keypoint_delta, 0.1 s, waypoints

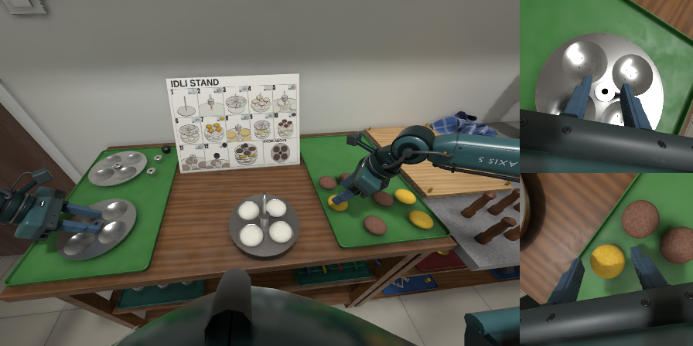R 226 418 365, -33 92 23, 56 0 83, 64. L -425 442 285, 55 79 27, 44 0 -90, 39. Base. Camera 479, 0 69 72, 100 0 0

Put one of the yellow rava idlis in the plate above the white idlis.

R500500499500500502500500502 L499502500492500519510501481 B500499500
